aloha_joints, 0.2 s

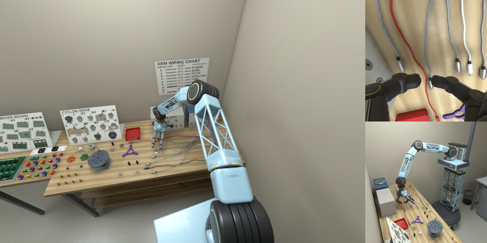R joints 14 75 32 74 -41 41 -124, 853 93 70, 1 9 -100, -89 46 3, 17, tips 0 -21 158, 30 125 157, 0 19 160, -30 124 157. Torso joints 722. Base. Camera 17 178 1075, 67 -22 -71, -31 -95 0
[0.238, 1.314, 0.563, 1.283, -0.723, 0.723, -2.160, 0.11, 0.000, -0.021, 0.158, 0.030, 0.125, 0.157, 0.000, 0.019, 0.160, -0.030, 0.124, 0.157, 0.722, 0.000, 0.000, 0.000]

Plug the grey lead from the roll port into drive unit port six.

[0.210, 1.381, 0.599, 1.195, -0.731, 0.780, -2.273, 0.11, 0.000, -0.021, 0.158, 0.030, 0.125, 0.157, 0.000, 0.019, 0.160, -0.030, 0.124, 0.158, 0.722, 0.000, 0.000, 0.000]
